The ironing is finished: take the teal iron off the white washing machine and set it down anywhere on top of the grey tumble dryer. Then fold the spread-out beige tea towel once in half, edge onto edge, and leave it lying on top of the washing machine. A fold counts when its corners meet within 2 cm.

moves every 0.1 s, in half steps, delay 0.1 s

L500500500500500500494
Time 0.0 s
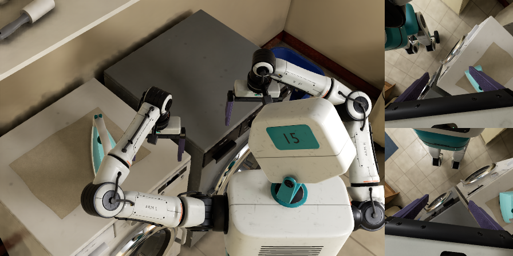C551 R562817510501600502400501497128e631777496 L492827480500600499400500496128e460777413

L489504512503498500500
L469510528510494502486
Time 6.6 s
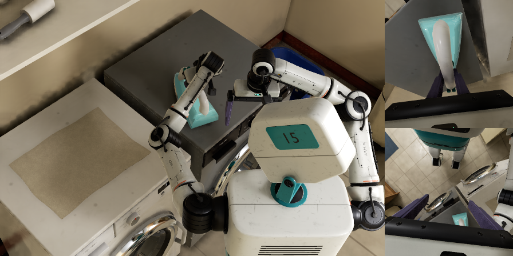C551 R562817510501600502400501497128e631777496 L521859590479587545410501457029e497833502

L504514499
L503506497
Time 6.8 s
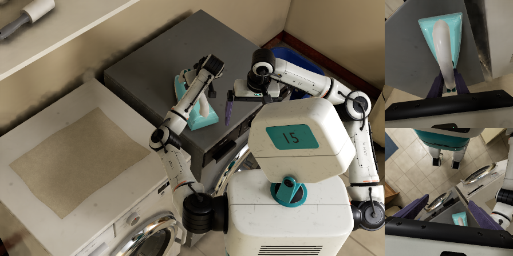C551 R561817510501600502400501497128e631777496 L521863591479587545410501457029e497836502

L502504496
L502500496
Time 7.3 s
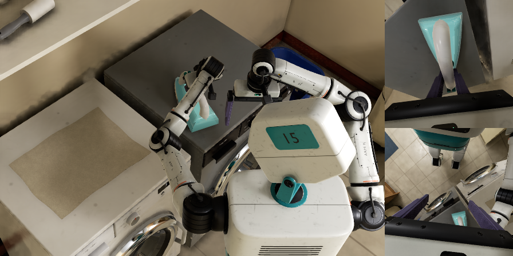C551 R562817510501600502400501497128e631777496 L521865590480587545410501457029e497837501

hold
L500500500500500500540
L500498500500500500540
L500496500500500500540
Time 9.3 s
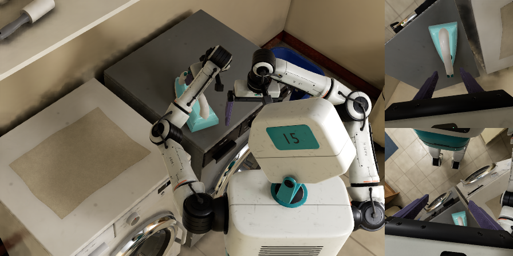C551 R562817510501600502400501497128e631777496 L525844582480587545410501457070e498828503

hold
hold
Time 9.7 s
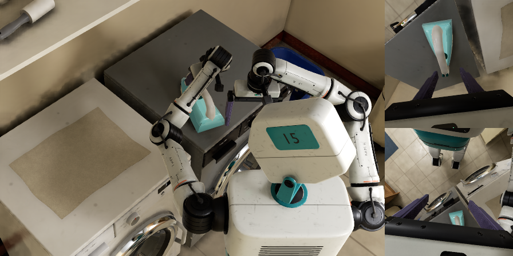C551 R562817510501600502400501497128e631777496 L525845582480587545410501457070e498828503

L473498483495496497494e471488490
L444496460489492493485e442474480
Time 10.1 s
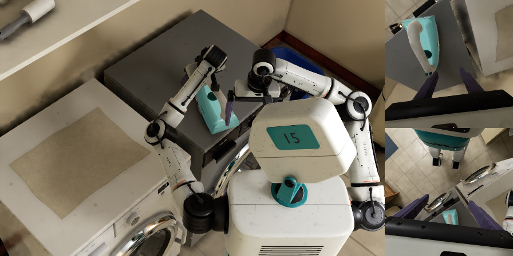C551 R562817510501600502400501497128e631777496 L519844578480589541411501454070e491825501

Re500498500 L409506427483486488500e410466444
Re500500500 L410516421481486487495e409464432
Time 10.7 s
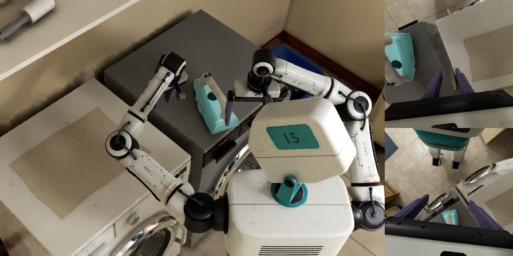C551 R562816510501600502400501497128e632777497 L491851554488597521420503440042e463817480

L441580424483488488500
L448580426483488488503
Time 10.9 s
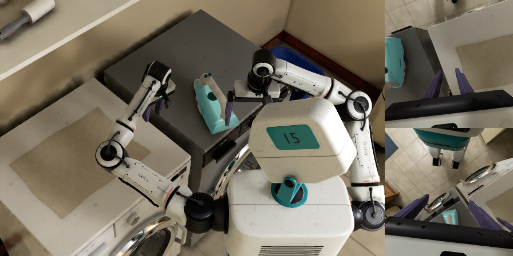C551 R562817510501600502400501497128e632777496 L483859545492599513423503437042e457819472

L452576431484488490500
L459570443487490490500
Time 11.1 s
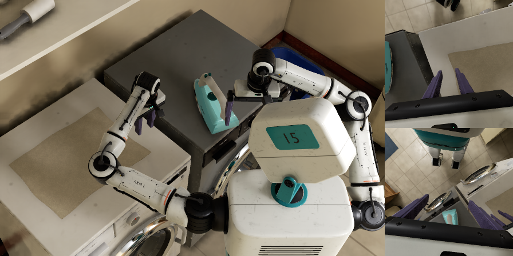C551 R562816510501600502400501497128e632777496 L477868537496600507426502433042e453822464

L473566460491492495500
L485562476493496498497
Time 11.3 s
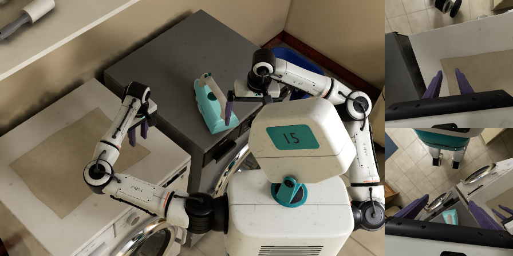C551 R562816510501600502400501497128e632777496 L473876530500600502429501430043e450824458

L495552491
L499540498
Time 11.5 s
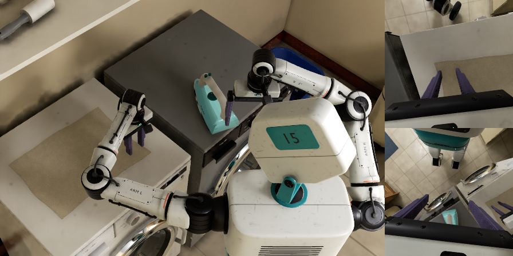C551 R562816510501600502400501497128e632777496 L471883528501600500430500429045e449825455

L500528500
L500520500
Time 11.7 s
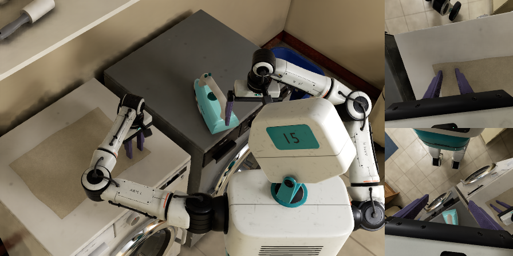C551 R562817510501600502400501497128e632777496 L471887527501600499430500429040e449826455

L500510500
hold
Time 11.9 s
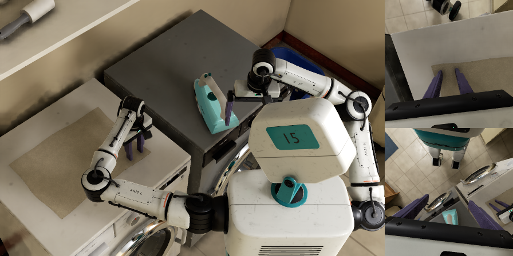C551 R562817510501600502400501497128e632777496 L471890527501600499430500429040e449827455

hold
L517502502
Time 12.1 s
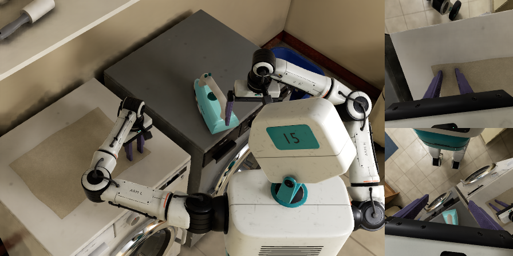C551 R562816510501600502400501497128e632777496 L471890527501600499430500429040e449827455

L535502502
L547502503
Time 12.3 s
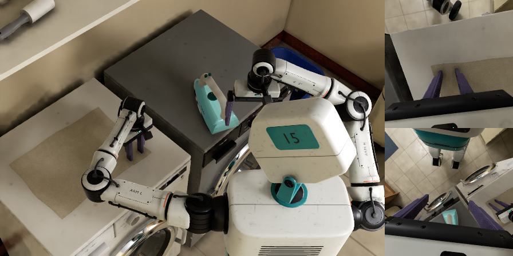C551 R562817510501600502400501497128e632777496 L472890527501600499430500429040e449827455

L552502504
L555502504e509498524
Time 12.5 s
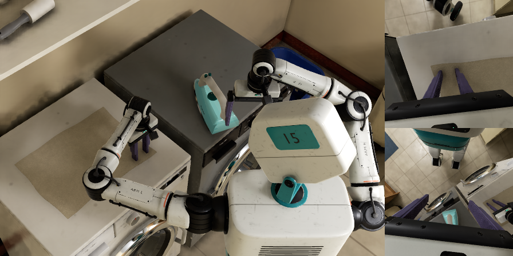C551 R562817510501600502400501497128e632777496 L477890528501600499430500429040e450828457

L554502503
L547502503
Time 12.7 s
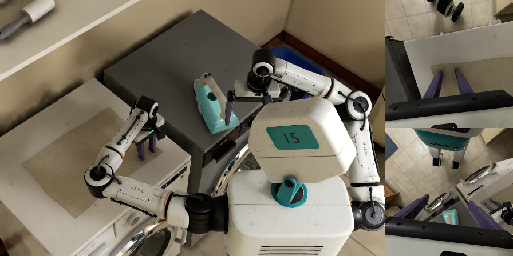C551 R562817510501600502400501497128e631777496 L483890528500600499430500429040e451828459

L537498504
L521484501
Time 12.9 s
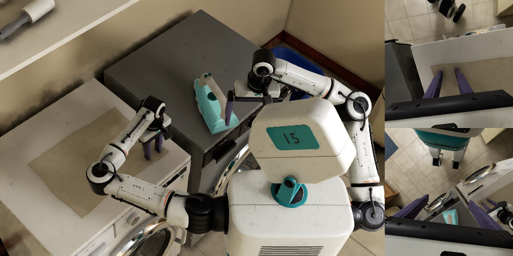C551 R562817510501600502400501497128e631777496 L488890529500600499430500429040e452828462

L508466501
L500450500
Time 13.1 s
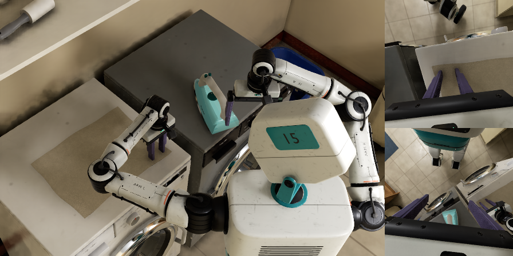C551 R562817510501600502400501497128e631777496 L491889529500600499430500429040e453828463

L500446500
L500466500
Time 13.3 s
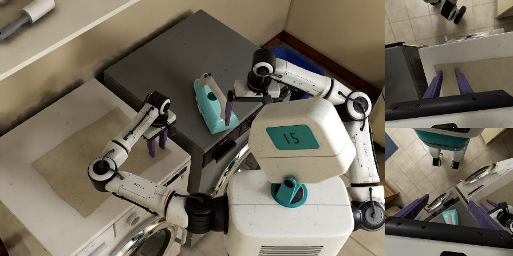C551 R562816510501600502400501497128e631777496 L491883529501600499430500429040e453827464

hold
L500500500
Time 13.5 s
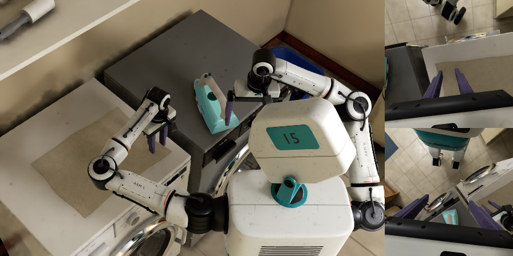C551 R562816510501600502400501497128e631777496 L491879529501600499430500429040e453826464

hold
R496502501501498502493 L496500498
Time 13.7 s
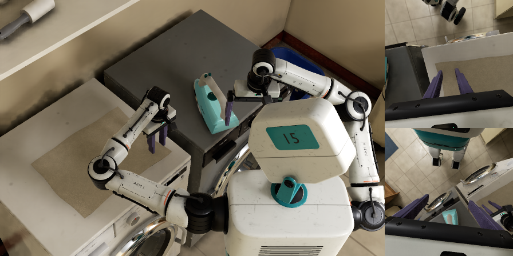C551 R562817510501600502400501497128e631777496 L491879529501600499430500429040e453826464

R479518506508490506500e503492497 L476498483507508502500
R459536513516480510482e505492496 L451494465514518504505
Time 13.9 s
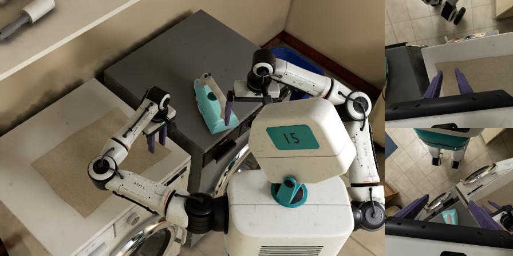C551 R561817510500600503400500496128e631777496 L490879528501600500429500429040e453826464

R440548515523472515500 L431490447518524506500
R427558518528466519488 L421488441522528508500
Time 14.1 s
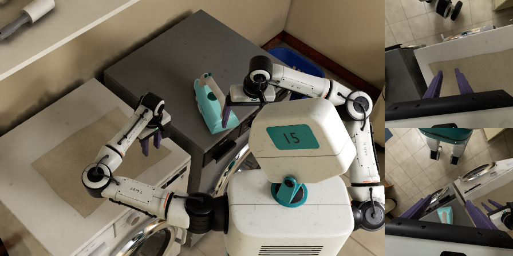C551 R555822512495599510401496487110e632776496 L483878523499600506424503435041e449824456

R421564520529462520500 L413488434523532509500
R418566523530462522488 L408486431523534509500
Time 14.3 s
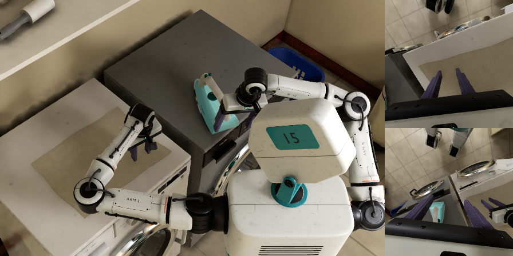C551 R547829514486597519404492473098e631779497 L474877517497599515417506445045e446822442

R415566523532462523500 L405486428523534509500
R417566521532462523488 L407486426523534509500e537470336
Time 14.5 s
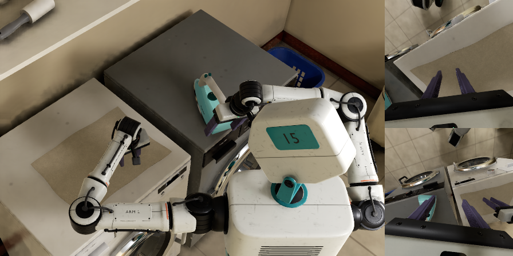C551 R538836516475593527410488458086e631783499 L464875509496597525410507457045e445818424

R417564519532460523500 L407486426523534509500e551488350
R416562520533460522489 L408486428524534511500e560502368
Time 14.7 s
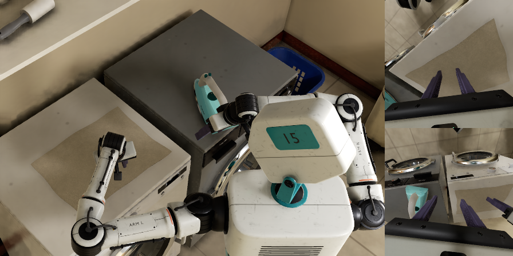C551 R529843518464587533418487444074e630787502 L454873501496594534405507469045e449814406

R414562518532462520500 L412486430524532511500e561514394
R415562515530462522488 L417488433523532509504e552528421
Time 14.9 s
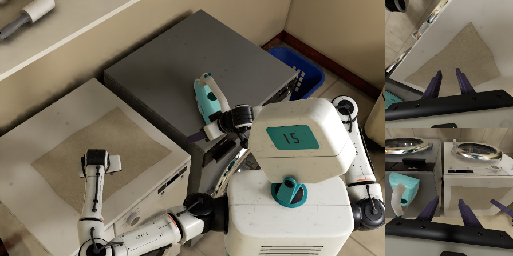C551 R520850520452579537428489431063e629792504 L444872493497590544402506482045e455814391

R415562515532460523500 L428492443519528508500e538532448
R420562516530462522495 L442500454515522509500e523532468
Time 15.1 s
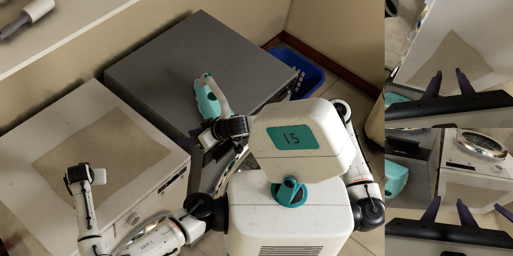C551 R511857521441571538440492420051e626798505 L436871485500586552400504494045e461817382

R434560517524472517500 L463516471508514506500
R448554522516480513500 L482530484503508503504
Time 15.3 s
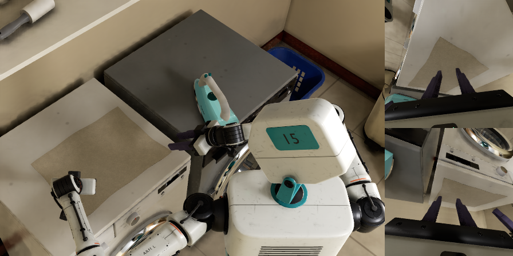C551 R503864522431563536452498412046e624806506 L430871481502583556400502501049e465821378

R464548522508490506500 L495524494501502502497
R478538520
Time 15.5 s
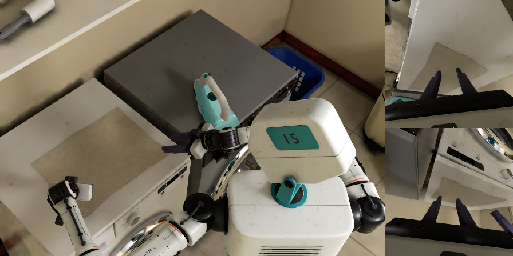C551 R498870525426558534458500409046e621812507 L429875480503582556400501504049e465823377

R490520513501500502500 L500500500
hold
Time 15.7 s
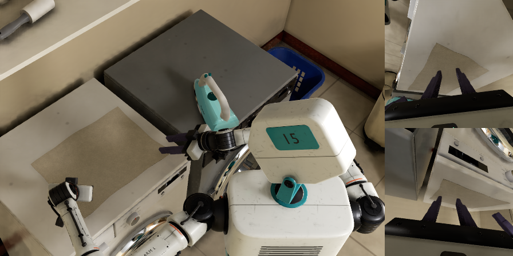C551 R496873526426558534458500409046e619815506 L429875480502582557400501503046e466823377

hold
hold
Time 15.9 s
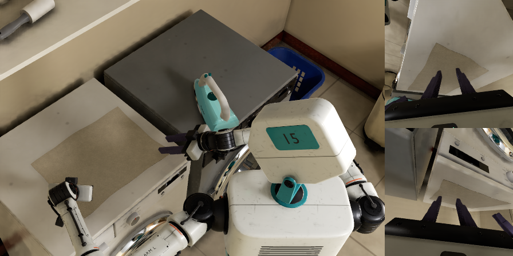C551 R496874526426558534458500409046e619816506 L429875480502582557400501503046e466823377

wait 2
R513482516498506501504
R528462531497514503509
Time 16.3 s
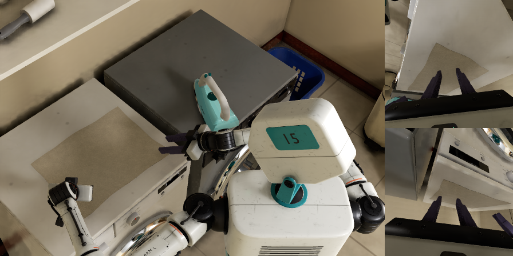C551 R496873527426558534458500409046e619816506 L429875480502582557400501503046e466823377

R540444542497518503500
R546436547497520503516
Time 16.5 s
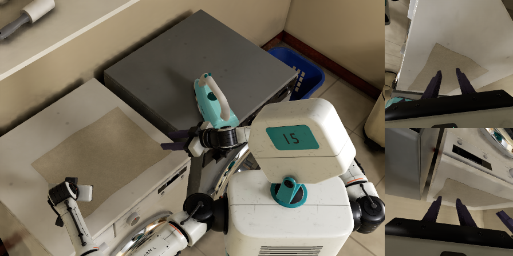C551 R499869530427557538454499411046e621814507 L429875480502582557400501503046e466823377

R554428554495524504500
R561424559493526503505
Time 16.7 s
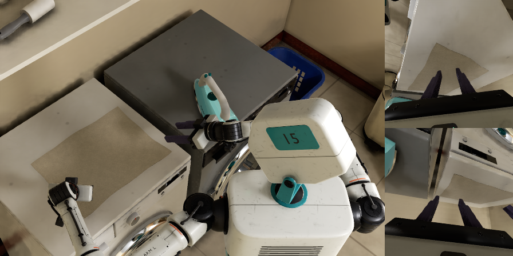C551 R504862535430557542447498415062e625810508 L429875480502582557400501503046e466823377

R566428565493528503500
R570438570495530504503
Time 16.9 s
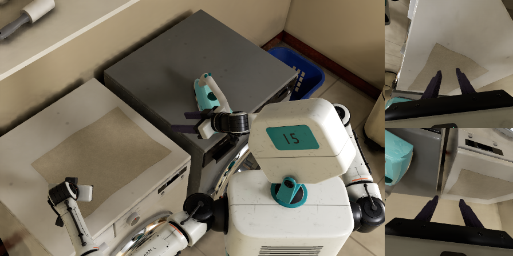C551 R511854542433557548439494421067e630805508 L429875480502582557400501503046e466823377

R576452575494532505500
R582466578493532503500
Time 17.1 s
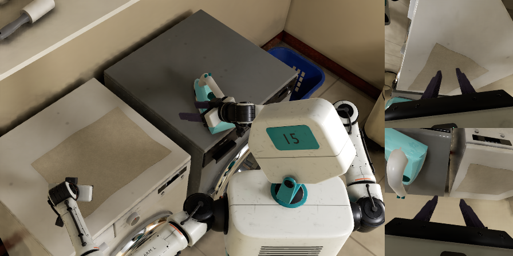C551 R518847549438557554430492429070e635802508 L429875480502582557400501503046e466823377

R581482581493530503500
R577492576495530504500
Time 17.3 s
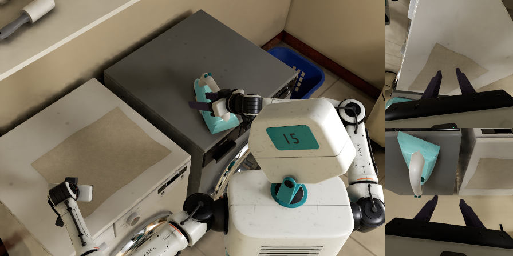C551 R527843558444558559422489438070e640800508 L429875480502582557400501503046e466823377

R569498565495526504500
R558498556497522503500
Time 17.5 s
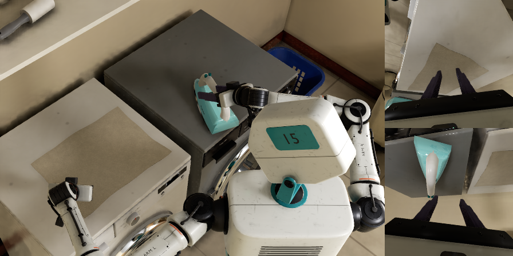C551 R536842566450558564416486447070e643800508 L429875480502582557400501503046e466823377

R545500543497516503500
R534500532498512501500
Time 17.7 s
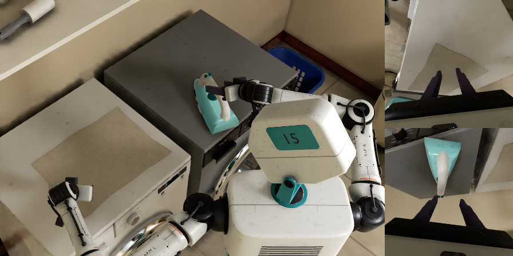C551 R542842573455559567412484455070e646800508 L429875480502582557400501503046e466823377

R518500516
R505498506499504498500
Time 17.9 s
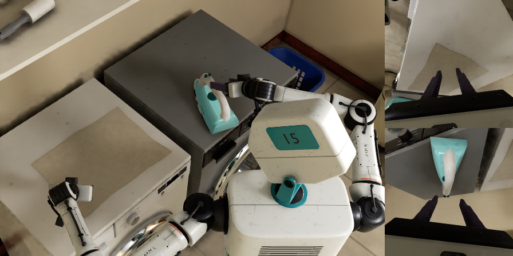C551 R546842576457559568411483459070e647801508 L429875480502582557400501503046e466823377

hold
R499500498500500500500
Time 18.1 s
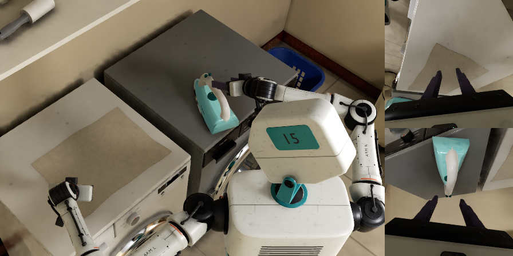C551 R547842577458560569410483460070e647800508 L429875480502582557400501503046e466823377

R500500500
R500504503
